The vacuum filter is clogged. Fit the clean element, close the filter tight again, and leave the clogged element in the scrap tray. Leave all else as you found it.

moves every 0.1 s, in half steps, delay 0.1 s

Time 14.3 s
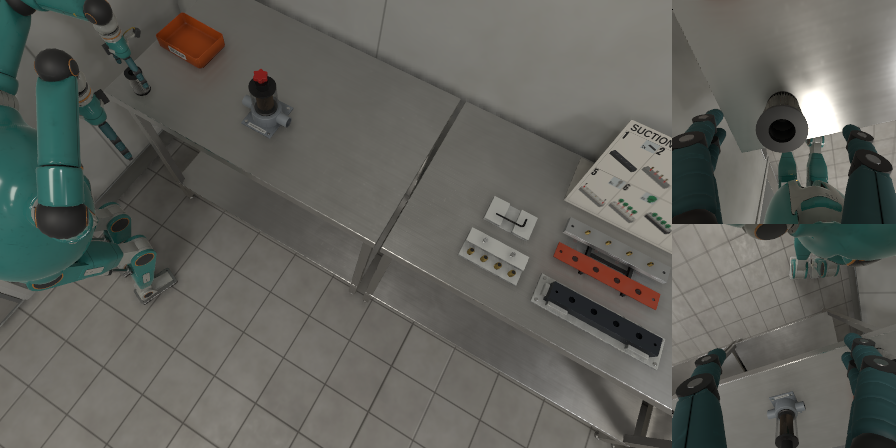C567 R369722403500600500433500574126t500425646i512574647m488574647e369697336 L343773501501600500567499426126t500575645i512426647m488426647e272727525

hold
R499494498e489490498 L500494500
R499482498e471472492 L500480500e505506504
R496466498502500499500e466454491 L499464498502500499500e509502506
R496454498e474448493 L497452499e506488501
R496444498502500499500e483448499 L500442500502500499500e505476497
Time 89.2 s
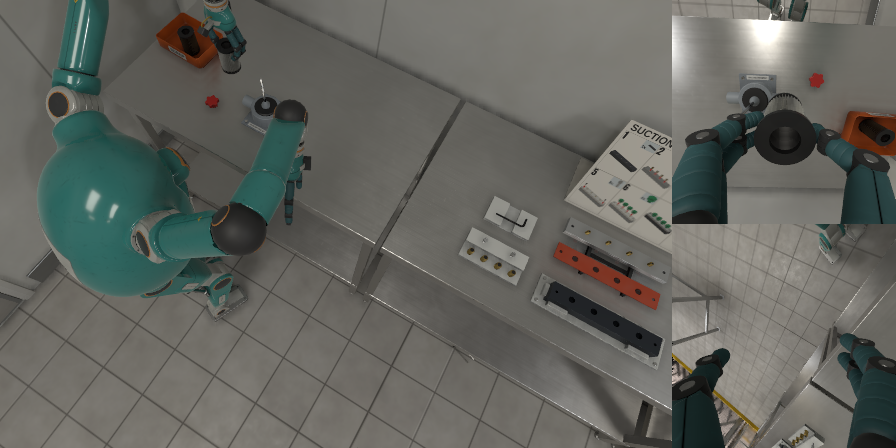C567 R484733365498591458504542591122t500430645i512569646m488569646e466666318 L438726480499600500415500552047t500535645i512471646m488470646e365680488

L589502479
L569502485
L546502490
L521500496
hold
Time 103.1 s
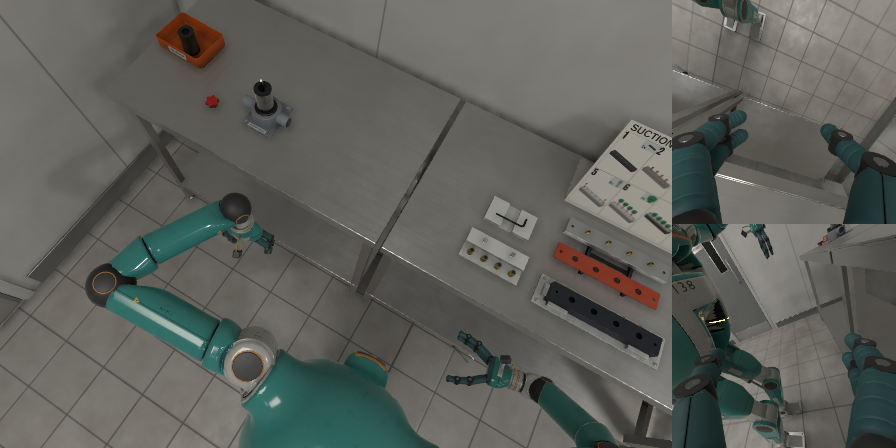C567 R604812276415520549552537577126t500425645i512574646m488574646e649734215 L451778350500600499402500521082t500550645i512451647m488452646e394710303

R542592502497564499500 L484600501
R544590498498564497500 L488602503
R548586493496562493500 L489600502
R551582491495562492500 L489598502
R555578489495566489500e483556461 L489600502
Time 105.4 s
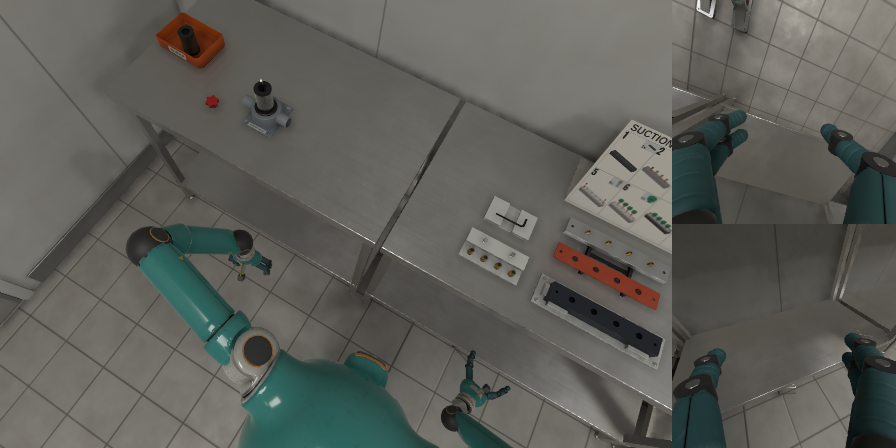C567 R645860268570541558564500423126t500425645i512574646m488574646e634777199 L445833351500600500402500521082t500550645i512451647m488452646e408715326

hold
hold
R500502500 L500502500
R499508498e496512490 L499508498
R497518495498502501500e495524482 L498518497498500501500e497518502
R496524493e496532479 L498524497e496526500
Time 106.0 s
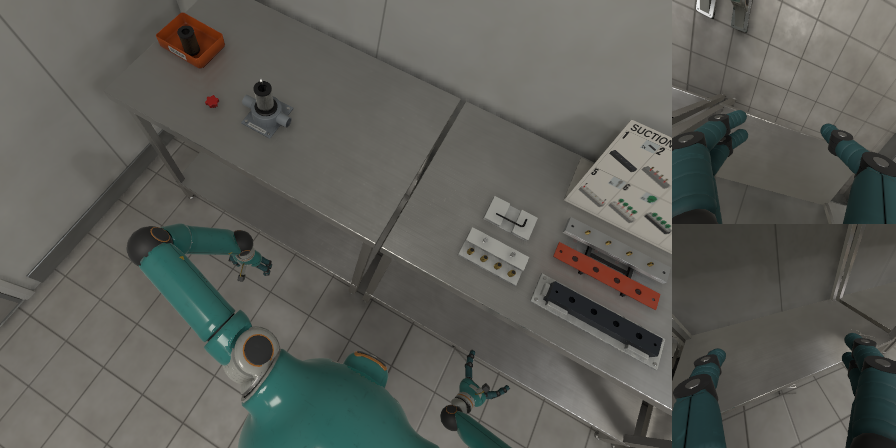C567 R644862268571542557563500422126t500425645i512574646m488574646e633780197 L444836351499600499402500521082t500550645i512451647m488452646e408717326

R499526498500500500500e498536482 L497526499e496530500
R502532499e499540484 L500530500500500500500e496532500
R500538500e499548484 L502538499e498538501
R500542500e498552485 L501542502e499540503
R500548500500500500500e494554487 L501546502e503544505
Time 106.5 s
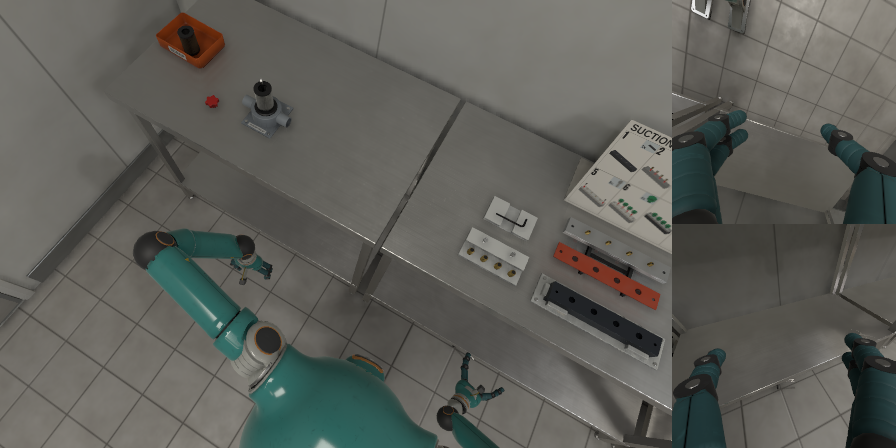C567 R644873267570542557563500422126t500425645i512574646m488574646e632793193 L444846350499600498402499521082t500550645i512451647m488452646e408727327

R501546502e492554488 L499548503e504542507
R498544501e494552490 L498546501e503540505
R499538503e497546492 L500538500e501536502
R501536502e497542492 L500536500e501534502
R500538500e497542492 L501536502e502534503
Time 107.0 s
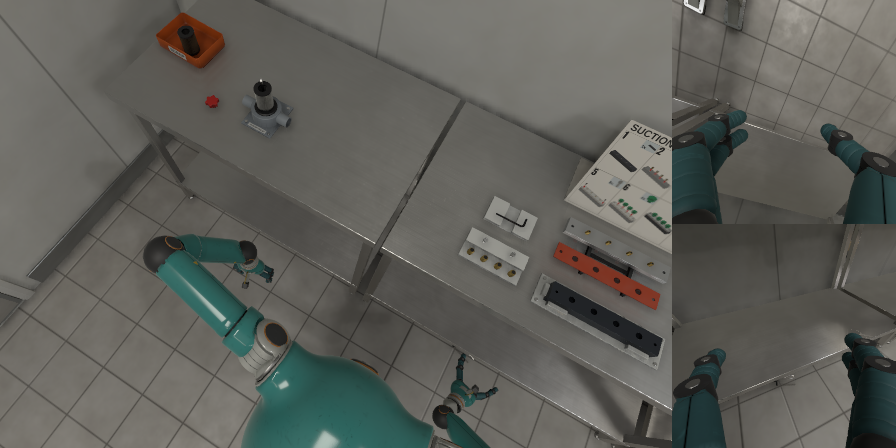C567 R644884267570542557563499422126t500425645i512574646m488574646e631806190 L444858350499600499402499521082t500550645i512451647m488452646e409738328

R500538500e496544493 L501538502e505536504
R501540502e496544493 L501540502e503536505
R501538502e496542493 L500538500e504534502
R501538502502500499500e494542494 L500538500e502534503
R500534500e497540495 L500536500e504532502
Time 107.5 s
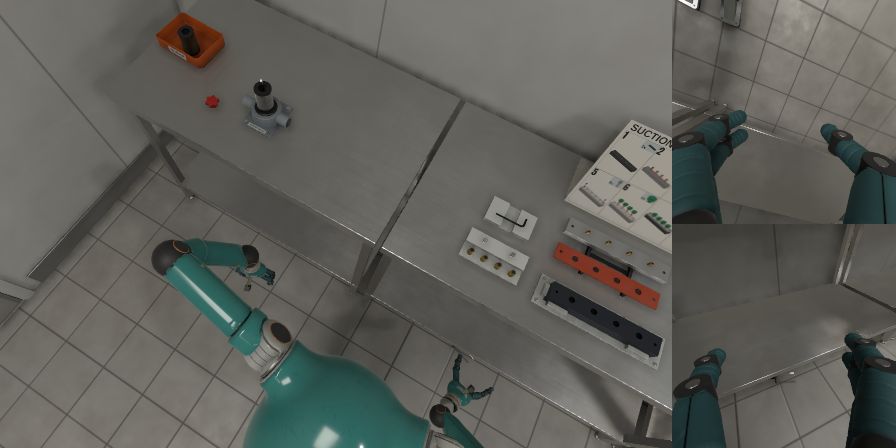C567 R644895268571542557563500422126t500425645i512574646m488574646e630818188 L444868351499600499402499521082t500550645i512451647m488452646e410747330

R500536500e496542493 L501538502e505534504
R500542500e494544494 L499544498e504538507
R501542502e492544495 L501542502e503538505
R501540502e494542494 L501538502e503534505
R498542501e492542495 L501540502e504536507
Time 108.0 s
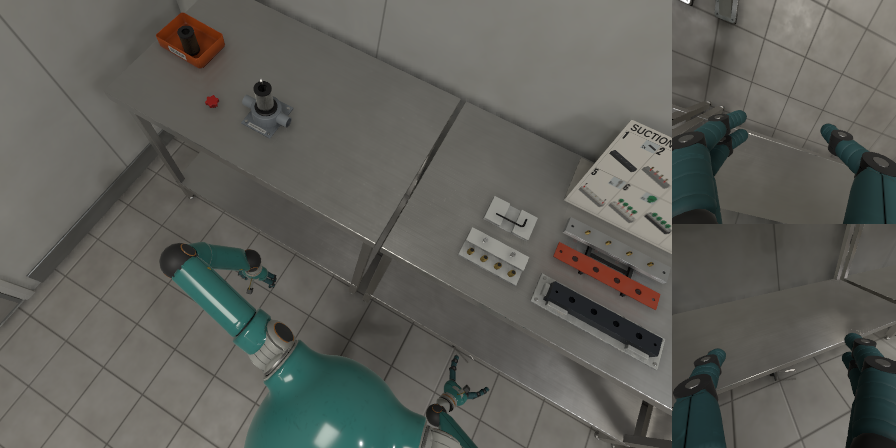C567 R644906268571542557563500422126t500425645i512574646m488574646e628830187 L444879351499600499402500521082t500550645i512451647m488452646e411757331

R500538500e495540496 L500540500e504534507
R500540500e495540496 L501540502e506536506
R500542500e495542496 L499542498e506536506
R500540500e495542496 L500540500e506534506
R500538500e497540495 L500538500e506534506
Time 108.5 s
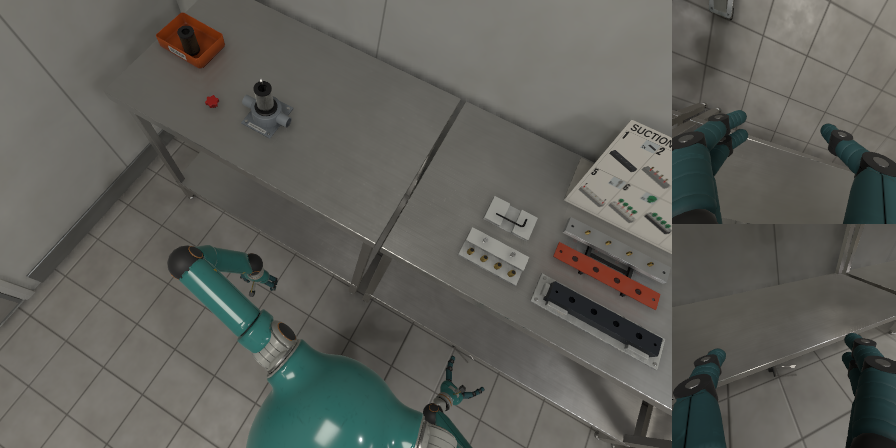C567 R644917268571542557563500422126t500425645i512574646m488574646e627841186 L444891351499600499402500521082t500550645i512451647m488452646e412767333

R501542502e494542494 L500542500e507536507
R500542500e495544496 L501542502e507536507
R500542500e495544496 L500542500e507536507
R500544500e493544497 L501544502e508536509
R500542500e495542496 L500542500e508534509
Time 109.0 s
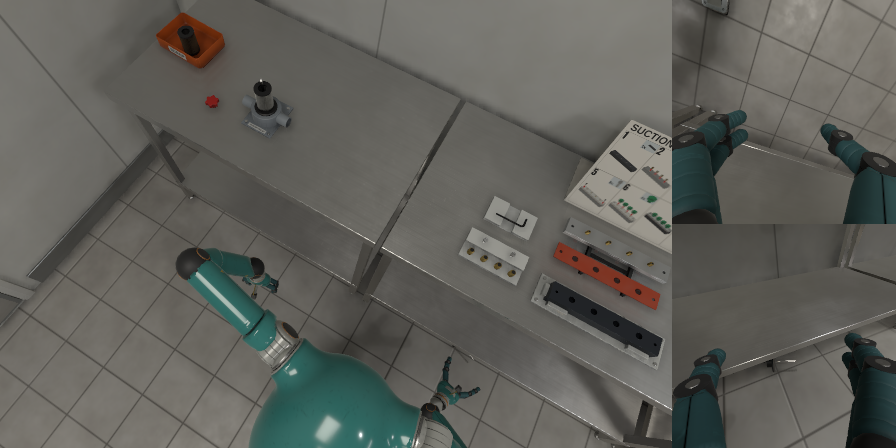C567 R644929268571542557563500422126t500425645i512574646m488574646e625854185 L444902351499600499402500521082t500550645i512451647m488452646e414778335

R500540500e495542496 L500540500e507534507
R500538500e497540495 L501536502e509530506
R501538502e497540495 L500538500e510530508
R501538502e497542495 L500540500e510532508
R500540500e497544495 L500540500e511534510
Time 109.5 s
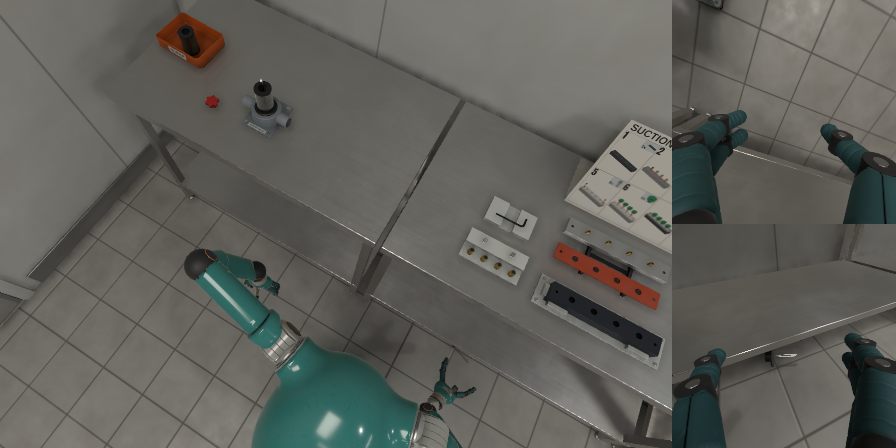C567 R644940268571542557563500422126t500425645i512574646m488574646e624865184 L444913351499600499402500521082t500550645i512451647m488452646e417787338

R498544501e494546494 L500544500e511536510
R498542501e494546494 L500542500502500499500e511534510
R500540500e491544494 L501542502e514534510
R501538502502498499500e493542493 L500540500e514532510
R501538502e491542494 L500538500e513532509
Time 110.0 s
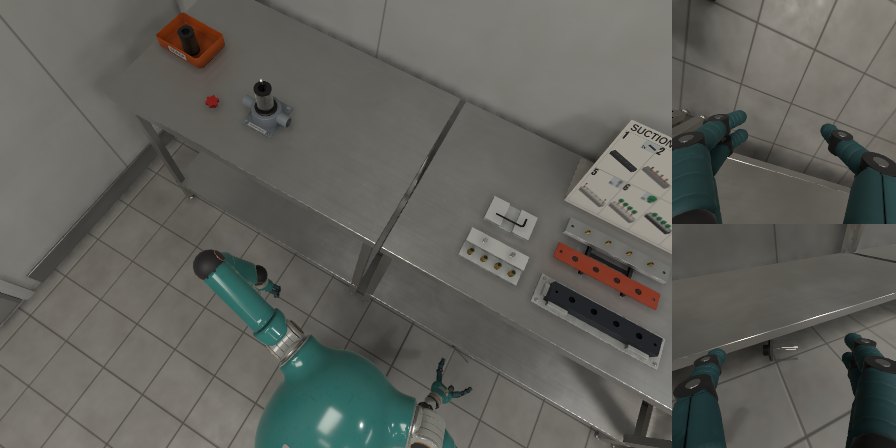C567 R644951268571541558563500423126t500425645i512574646m488574646e623877182 L445925351500600499402500520082t500550645i512451647m488452646e420796340

R501536502e491542494 L500536500e511530507
R500532500e490540492 L501532502e512528504
R500526500e490534492 L501524502e509522504
R500518500e486524492 L500518500e507516503
R500512500e483518492 L500514500e502512503
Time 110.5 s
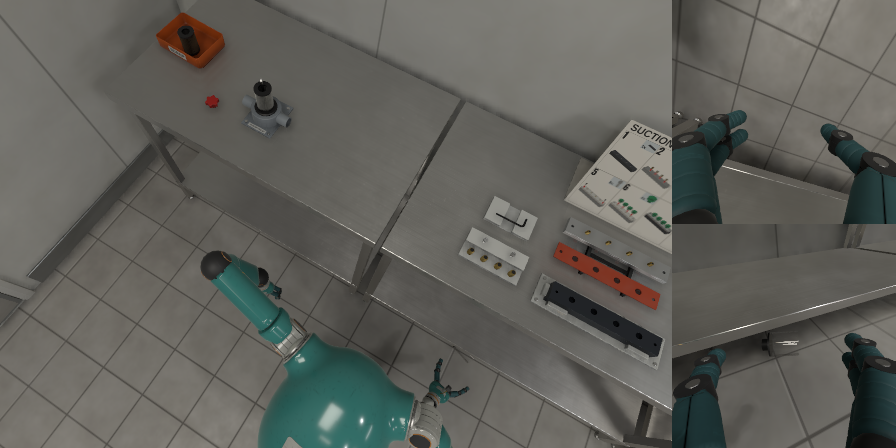C567 R645959268571541558563500423126t500425645i512574646m488574646e620887180 L445932351500600499402500521082t500550645i512451647m488452646e423803342

Re484512494
hold
hold
hold
hold
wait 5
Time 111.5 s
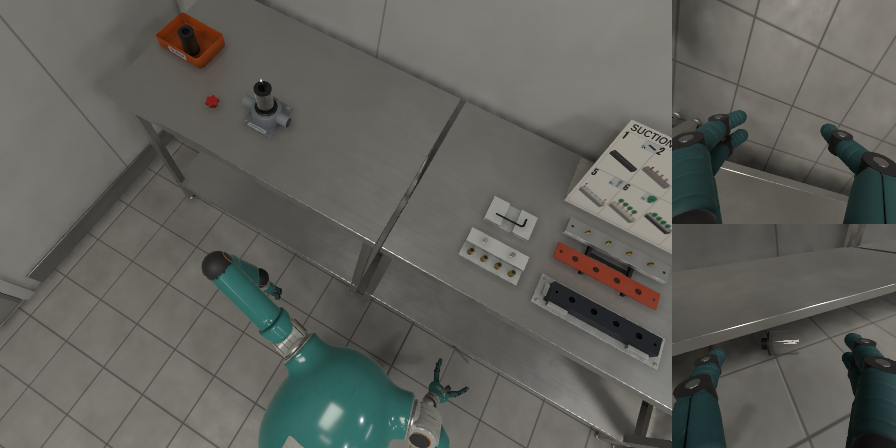C567 R645959268571541558563500423126t500425645i512574646m488574646e618888179 L445933351500600499402500520082t500550645i512451647m488452646e423804342

R500504500e489504498 L500504500
R500514500e458522486 L500514500e499512503
R500528500e432542479 L498528501e502526503
R500538500e425554483 L500540500e502538506
R500542500502500499500e428552491 L500542500e499540506
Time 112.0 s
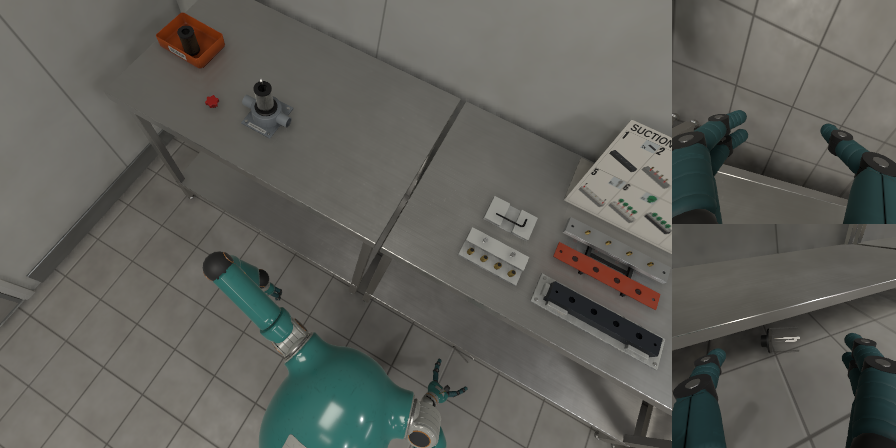C567 R645965269571541558563500423126t500425645i512574646m488574646e606896176 L445939351500600499402500520082t500550645i512451647m488452646e423809343

R502538499e432546498 L500538500e498538504
R500528500e436536500 L498528501e498528504
R499512498e449520502 L500512500
Re471508502
hold
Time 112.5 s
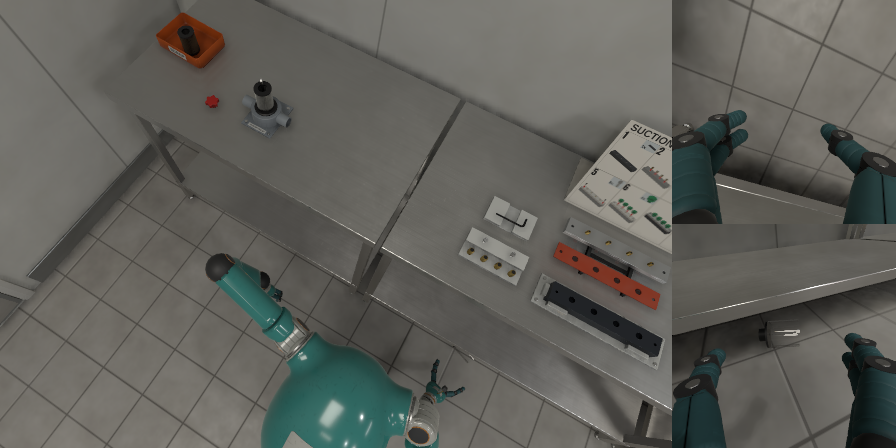C567 R645971268571541558563500423126t500425645i512574646m488574646e591904175 L445945351500600499402500520082t500550645i512451647m488452646e423815344

L500502500
hold
R502506503
R511522510
R521540518499498503500
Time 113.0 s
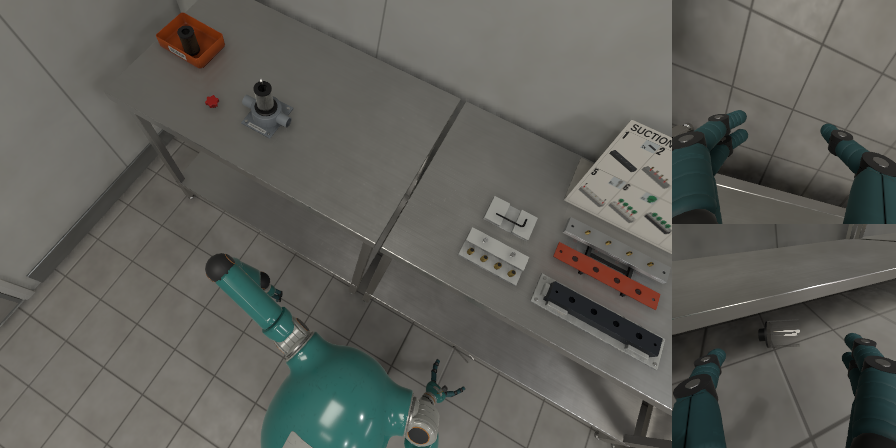C567 R646973269571541558563500423126t500425645i512574646m488574646e592905177 L445945351500600499402500520082t500550645i512451647m488452646e423815344

R532562527499494503500
R539576535497494502500
R544582539497494502500e544540569
R547582541e549536578
R550580542499498503500
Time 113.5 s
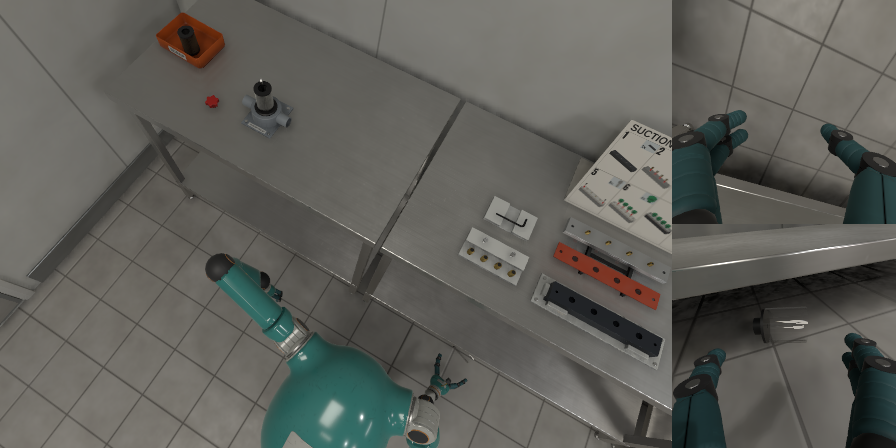C567 R656993279567542561567500426126t500425645i512574646m488574646e602915194 L445945351500600499402500521082t500550645i512451647m488452646e423815344

R545570538
R534554528
R523536518
R511516507498500501500
hold
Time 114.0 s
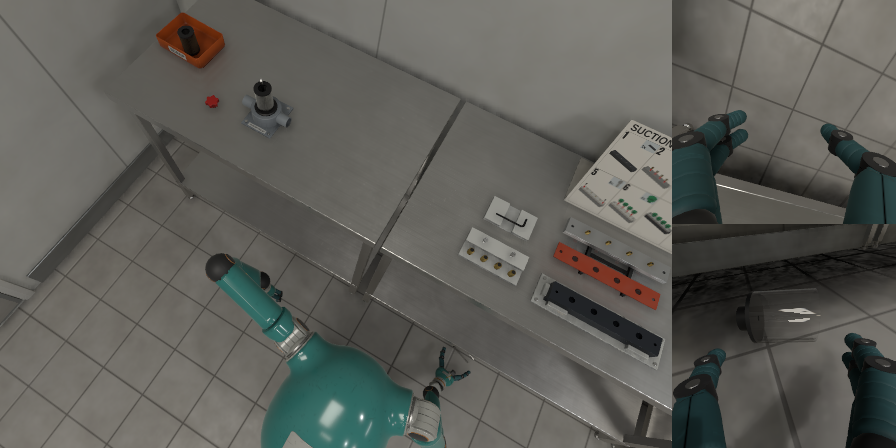C567 R664999286566543562568501427126t500425645i512574646m488574646e609920210 L445945351500600499402500521082t500550645i512451647m488452646e423815344

hold
hold
hold
hold
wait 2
R511504510t500502500i500498500m500498500
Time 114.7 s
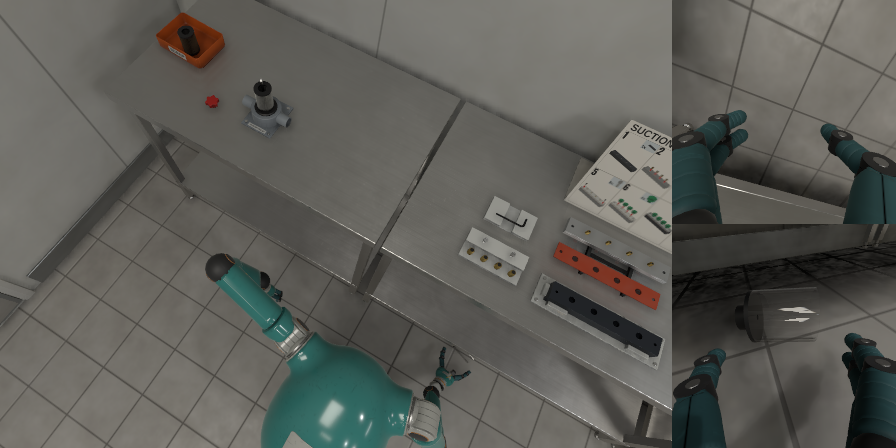C567 R664999286566543561568500427126t500425645i512574646m488574646e609920210 L445945351500600499402500521082t500550645i512451647m488452646e423815344

R521506522t500511500i500489500m500490500
R533506533t500512500i500488500m500488500
R540506536t500511500i500489500m500489500
R536504531t500508500i500489500m500489500
R526502522t500506500i500488500m500489500
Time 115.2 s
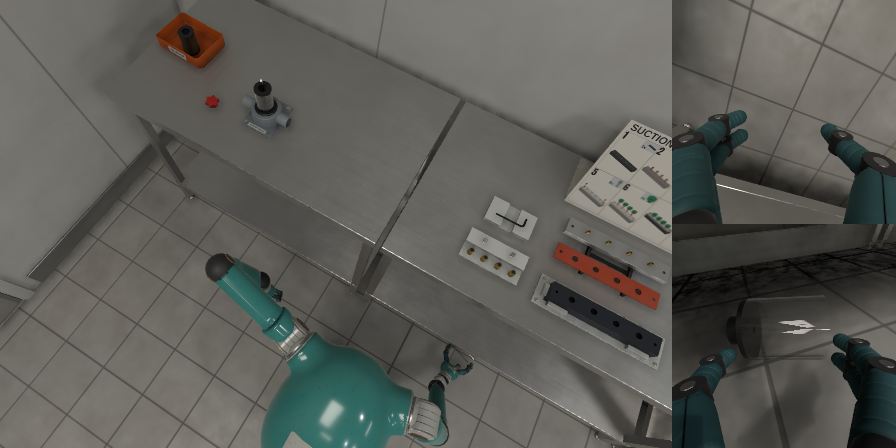C567 R672999294566543562568500427102t500440646i512558647m488559647e613921220 L445945351500600499402500521082t500550645i512451647m488452646e423815344

R514500510t500505500i500495500m500490500
Rt500492500i500495500m500501500
Rt500500501i500498500m500498500
Rt500509502i500493501m500494501
Rt500521501i500486500m500484500
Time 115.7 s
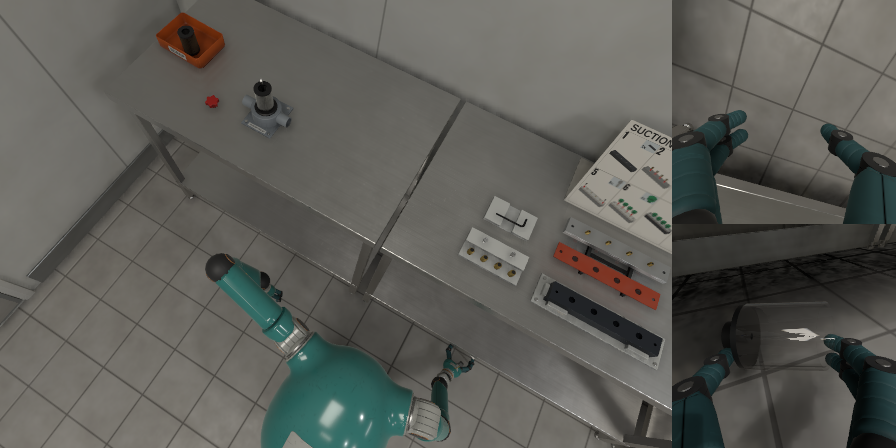C567 R674999295566543562568500427095t500440646i512551647m488553647e614921222 L445945351500600499402500521082t500550645i512451647m488452646e423815344

Rt500519500i500485500m500484500
Rt500518500i500485499m500484500
Rt500518499i500485499m500488499
hold
R497500499t500516500i500489500m500492500
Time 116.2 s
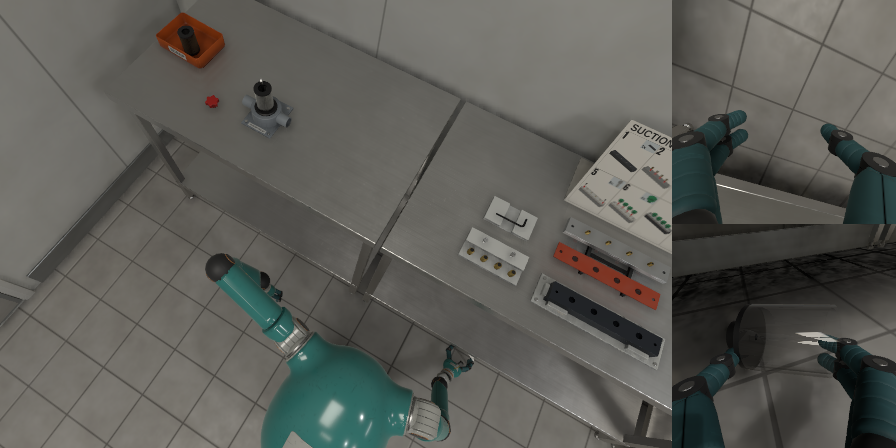C567 R674999295566543561568501427085t500443646i512545646m488545646e614921222 L445945351500600499402500521082t500550645i512451647m488452646e423815344

R486500490500496500500t500512501i500493501m500496501
R474502478500492500500t500509501i500495501m500498501
R467500467500490500500t500507501i500496501m500499501
R466500462500488500500t500506500i500497500m500499500
R468500457499484498500t500505500i500497500m500499500
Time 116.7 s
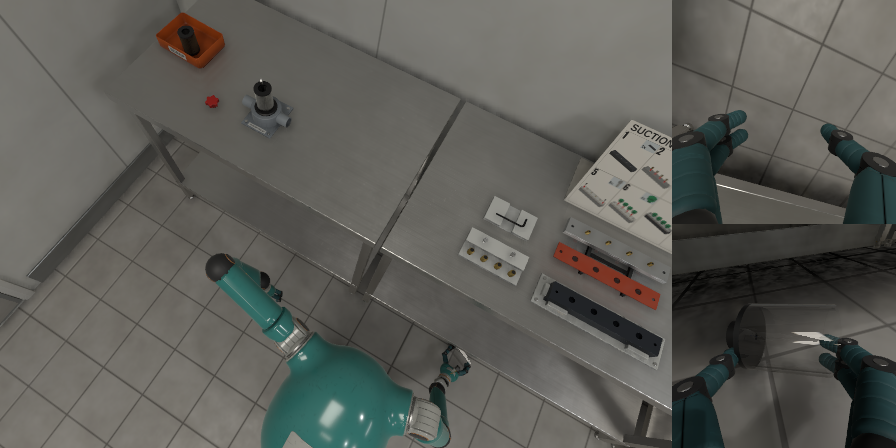C567 R667999289561543566573501432088t500442646i512547646m488548647e614919214 L445945351500600499402500521082t500550645i512451647m488452646e423815344

R471500454499480498500t500504500i500498500m500500499
R477502448500476500500m500499500
R480500446500472500500t500505501i500496500m500498500
R485500443500470500500t500506501i500495500m500497500
R487500442500470500500t500508501i500493500m500496500
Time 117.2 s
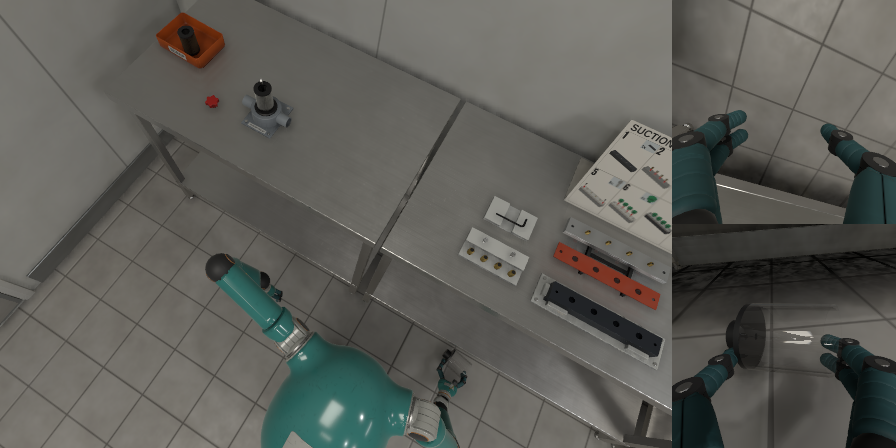C567 R661999275545543578587500451089t500442645i512547646m488548646e621913205 L445945351500600499402500521082t500550645i512451647m488452646e423815344

R490500440500468500500
R489500441500468500500i500494501
R491500444499470498500t500506501i500496501
R489502450499472498500t500505501m500498501
R493502462500478500500i500496500m500499500
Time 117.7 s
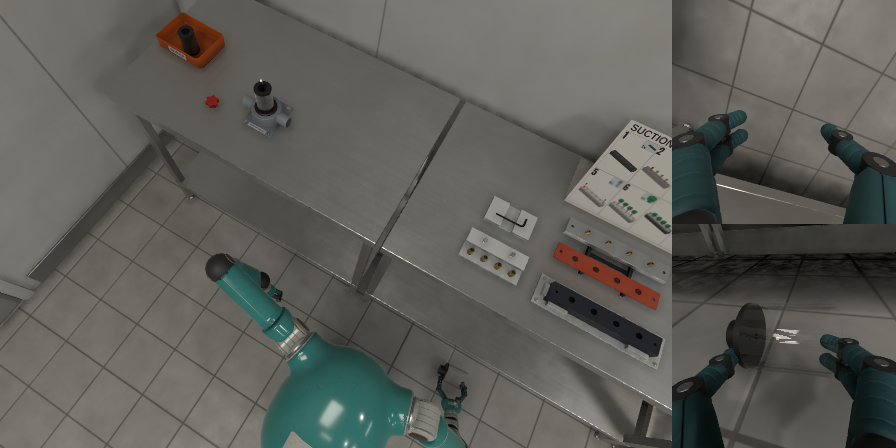C567 R657999260520543588597500477089t500442646i512548646m488548646e625910206 L445945351500600499402500521082t500550645i512451647m488452646e423815344

R495500473500486500500i500495500m500498500
R497500488500492500500t500509500i500493500m500495500
hold
Ri500494500m500496500
Rt500506501i500495501m500497501
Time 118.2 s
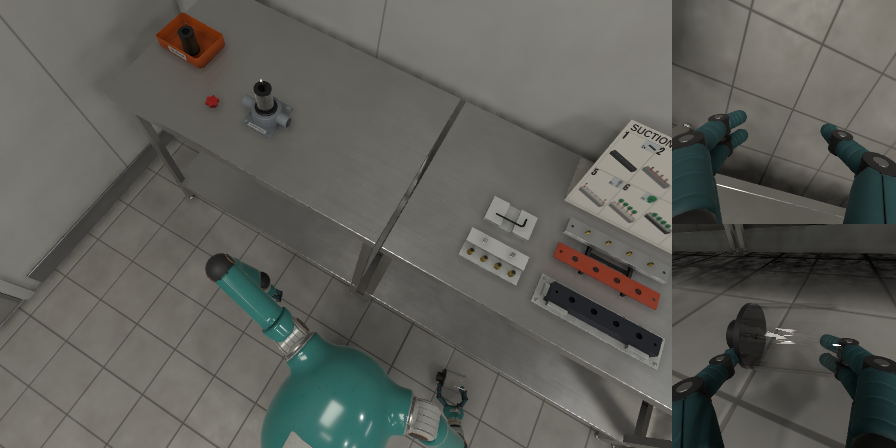C567 R656999256514543589599500485088t500443645i512548646m488548647e625911208 L445945351500600499402500521082t500550645i512451647m488452646e423815344

Rt500505501i500496501m500498500
Rt500504501i500497501m500499500
Rt500505501i500494501m500497500
R499502498t500508501i500492500m500495500
Rt500511501i500490500m500493500
hold
Rt500510500i500493500m500495500
Rt500507500i500495500m500497500
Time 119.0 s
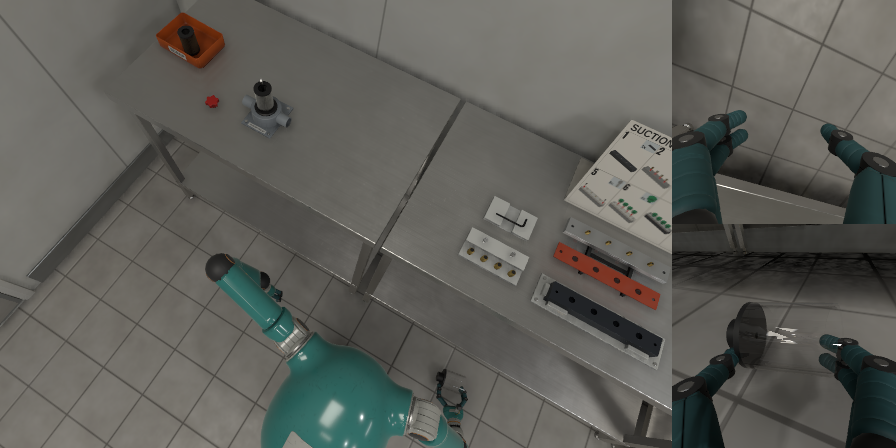C567 R656999256514543589599500485087t500443645i512547646m488548646e624911208 L445945351500600499402500521082t500550645i512451647m488452646e423815344

Rt500503500i500497500m500499500
Rt500500501i500499500m500499500
Rt500499500i500501500m500501500
Rt500498500i500502500m500503500
Rt500497500i500504500m500504500
Rt500493500i500511500m500510500
Rt500488500i500520500m500517500
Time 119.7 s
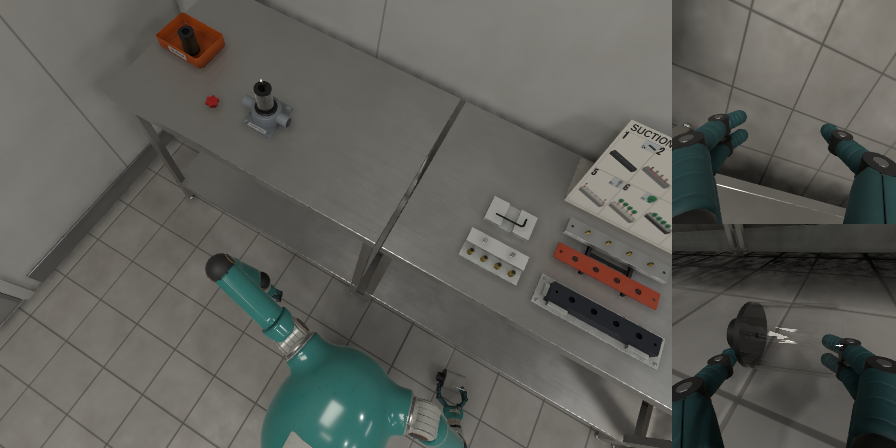C567 R656999256514544589599500485095t500439645i512551646m488551646e624911208 L445945351500600499402500521082t500550645i512451647m488452646e423815344

Rt500487499i500519500m500518500
Rt500493500i500512500
Ri500504500
Rt500501500
Rt500501500
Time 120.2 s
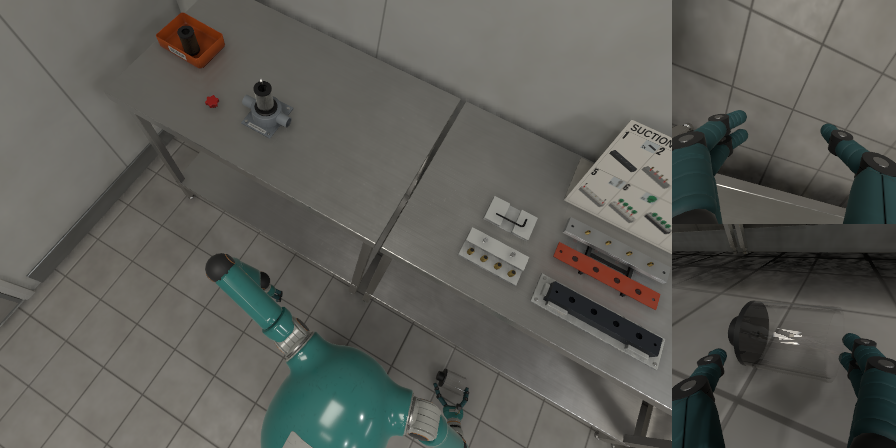C567 R656999256514544589599500485126t500427645i512572646m488571646e624911208 L445945351500600499402500521082t500550645i512451647m488452646e423815344

Rt500501500
hold
R499496491
R496488474
R490480469500508500500
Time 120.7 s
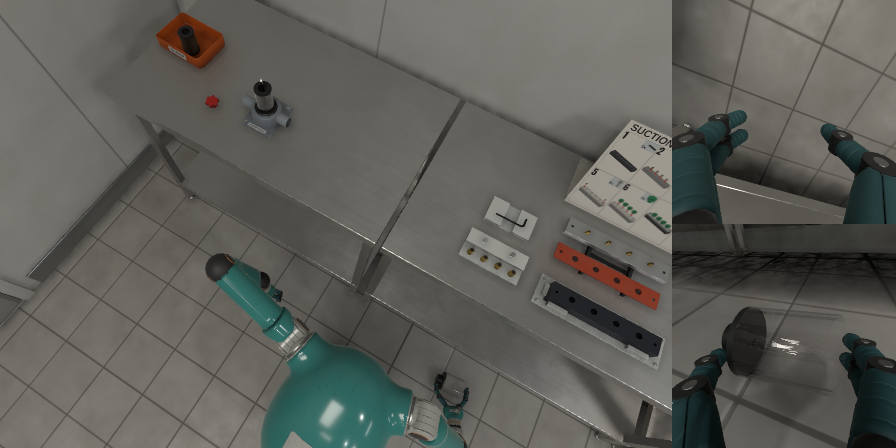C567 R656999254514544589599500485126t500428645i512571646m488571646e625910205 L445945351500600499402500521082t500550645i512451647m488452646e423815344

R482472476502522499500e508458434
R475468490502534499500e493462426
R470468505503544501500e472474430
R471470518504548500500
R470476524503548498500
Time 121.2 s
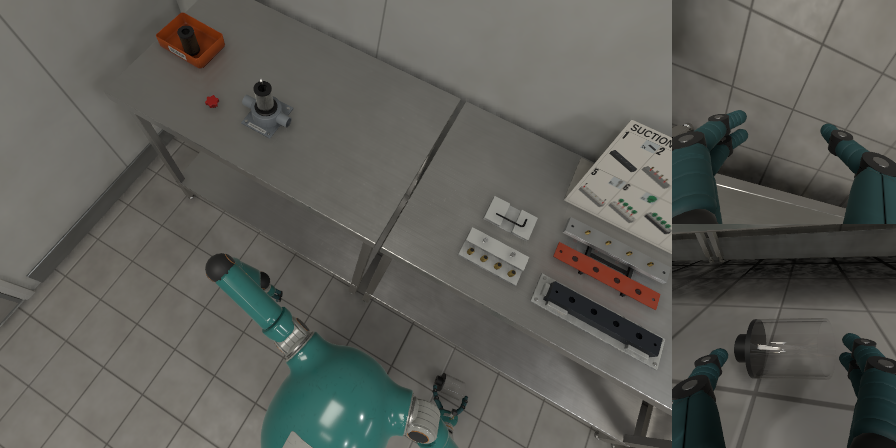C567 R651999251539542582590500457126t500428645i512571646m488571646e620902187 L445945351500600499402500521082t500550645i512451647m488452646e423815344

R473480524503550498500
R476486525503550498500
R475492528502550496500
R478496528504550495500
R479500530502550496500
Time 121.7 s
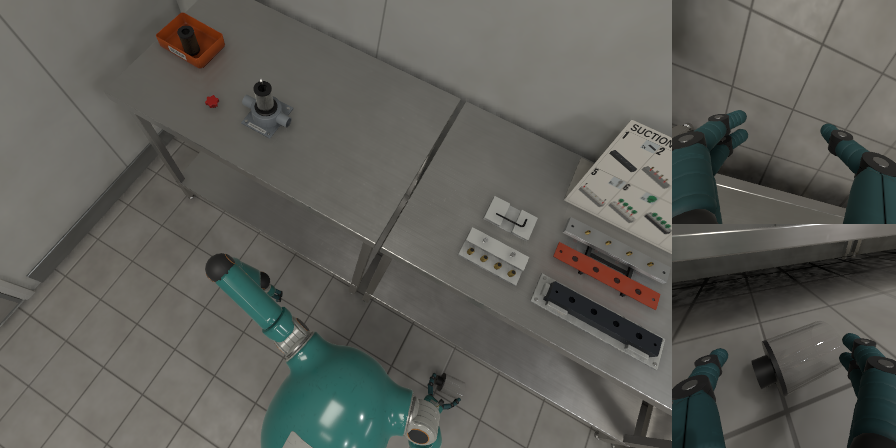C567 R645995258574539555560500420126t500428645i512571646m488571646e595912185 L445945351500600499402500521082t500550645i512451647m488452646e423815344

R480504532502550496500e424548563
R480506529502550496500e435546577
R483510530501550497500e443544589
R486514530501550497500e453540601
R488518529501552497500e465534612
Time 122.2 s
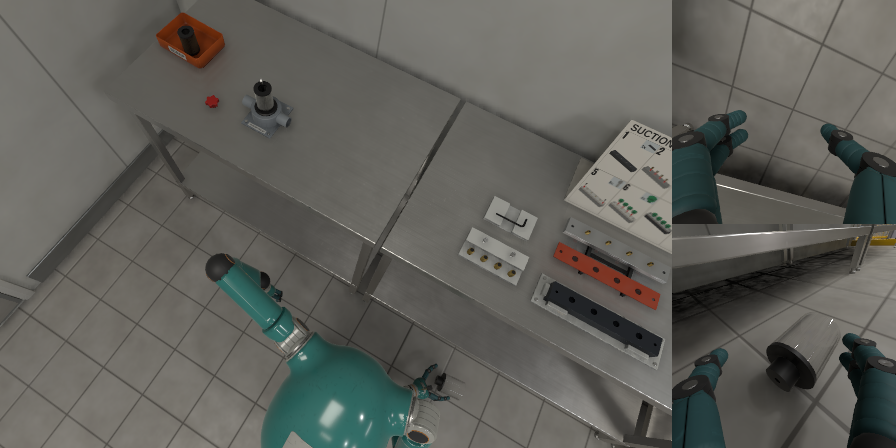C567 R640997265592535515516500401126t500428645i512571646m488571646e577924207 L445945351500600499402500521082t500550645i512451647m488452646e423815344

R489522528499550498500
R492526529500548500500
R496524524500542500500
R497518518500532500500
R498512511501520502500
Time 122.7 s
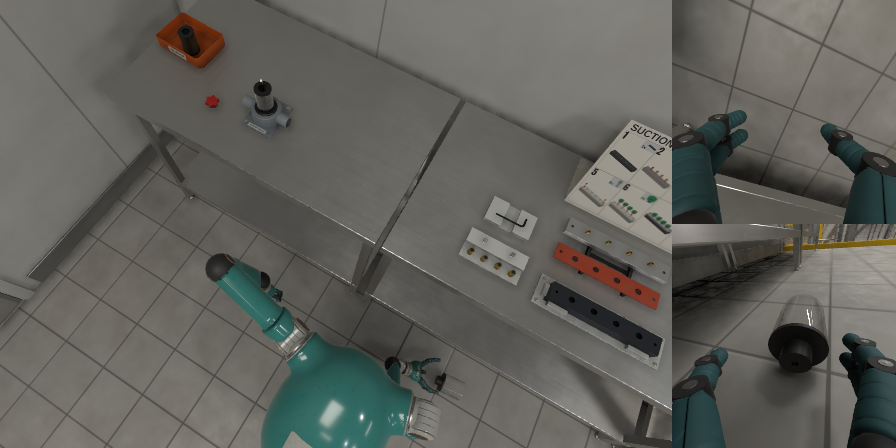C567 R638999271591534475474500404126t500428645i512571646m488571646e575928238 L445945351500600499402500521082t500550645i512451647m488452646e423815344

R500506504499510503500
R500502500
R500500500500500500500
hold
hold
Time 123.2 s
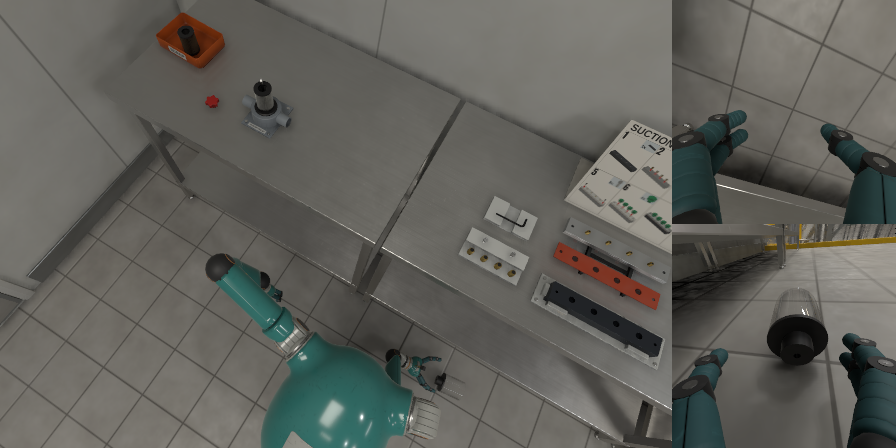C567 R638999272589534469467500405126t500428645i512571646m488571646e576928241 L445945351500600499402500521082t500550645i512451647m488452646e423815344

hold
hold
R509508487500504500500t500507500i500492500m500492500
R518518477500510500500t500512500i500487500m500487500
R535522469500512500500t500511500i500488500m500487500
R544524465500510500500t500508500i500488500m500488500
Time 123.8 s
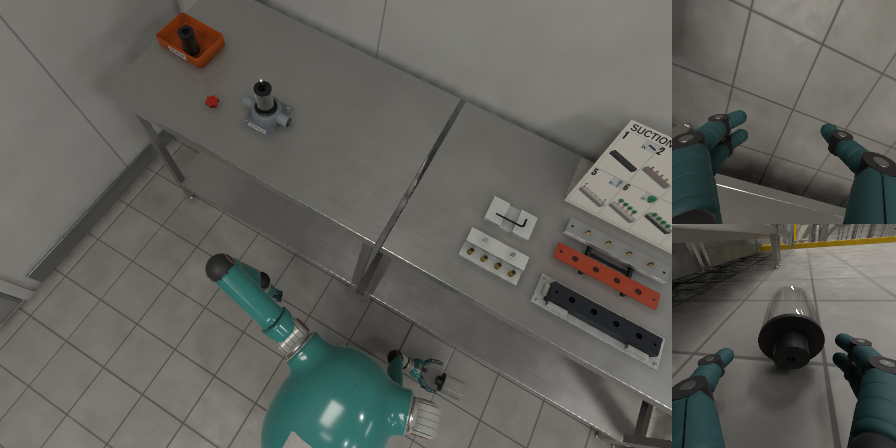C567 R642999267587534464462500407104t500438646i512560646m488559646e580928244 L445945351500600499402500521082t500550645i512451647m488452646e423815344

R543518470t500506500i500488500m500487500
R531510482t500505500i500488500m500487500
R518504491t500506500i500489500m500495500
Rt500507500i500495500m500495500
Rt500501500i500499500m500499500
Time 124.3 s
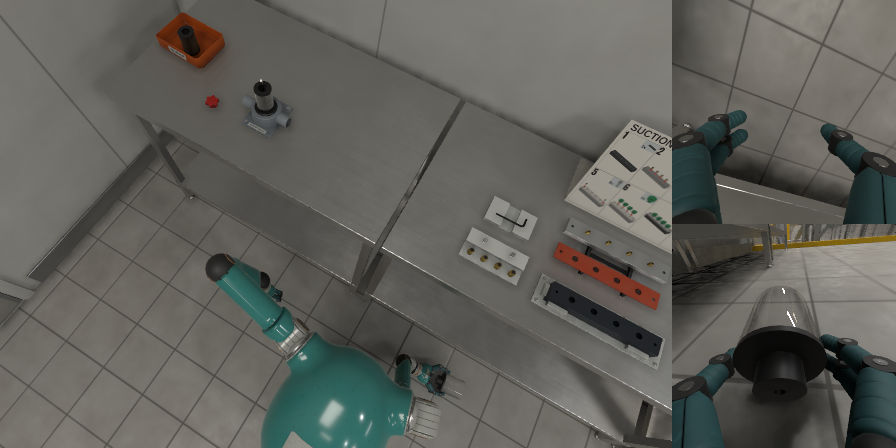C567 R649999262586534463460500408083t500446646i512546646m488546646e585928245 L445945351500600499402500521082t500550645i512451647m488452646e423815344

Rt500511501i500489500m500488500
Rt500526499i500477498m500477498
Rt500539495i500468495m500469495
Rt500538494
Rt500541492i500466493m500467493
hold
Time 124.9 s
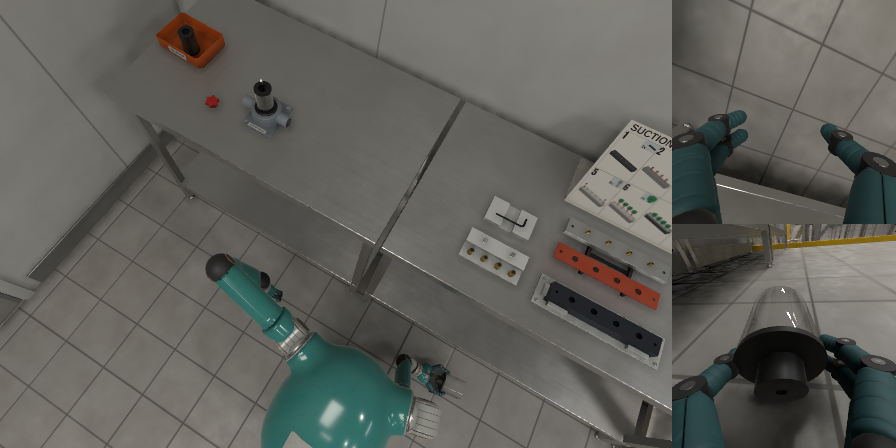C567 R649999262586534463460500408079t500449645i512545647m488544647e585928245 L445945351500600499402500521082t500550645i512451647m488452646e423815344

Rm500466493
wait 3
R500498500
R499482498
R497460495
R494442490500494500500e466502417
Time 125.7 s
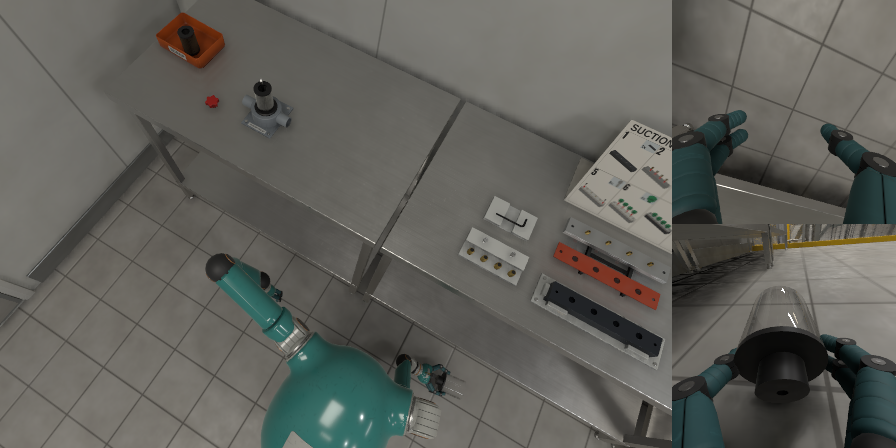C567 R649999262586535462460500408079t500449645i512545647m488544647e581928239 L445945351500600499402500521082t500550645i512451647m488452646e423815344

R491430486501488502500
R489426483501482502500
R488426481502474503500
R486432478502466503500
R487440480502466503500e486466393
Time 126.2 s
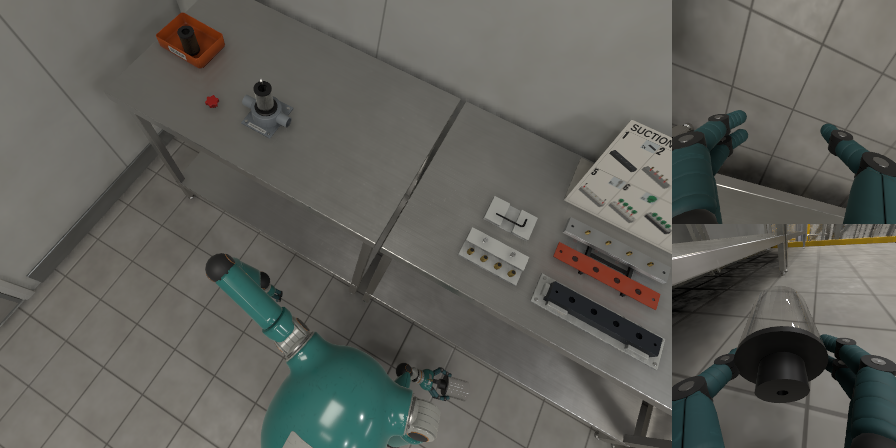C567 R646987257590539481479500402079t500449645i512545647m488544647e571924210 L445945351500600499402500521082t500550645i512451647m488452646e423815344

R489454483501470502500
R492466488501478502500
R495480492501486502500
R498492497
R500498500
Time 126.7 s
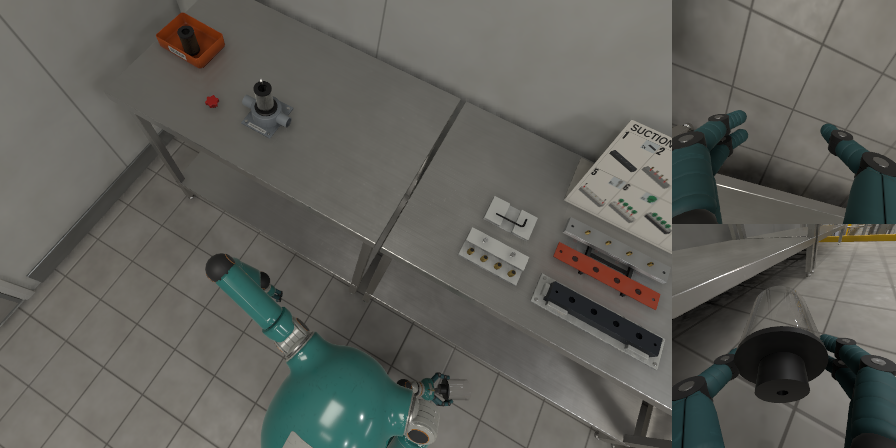C567 R644979254591541497497500400079t500449645i512545647m488544647e571918195 L445945351500600499402500521082t500550645i512451647m488452646e423815344

hold
hold
R500498500
R500494500e499496498 L500496500e499496498
R499488498e499490498 L500488500e498488497
R499482498e498486497 L500482500e500482496
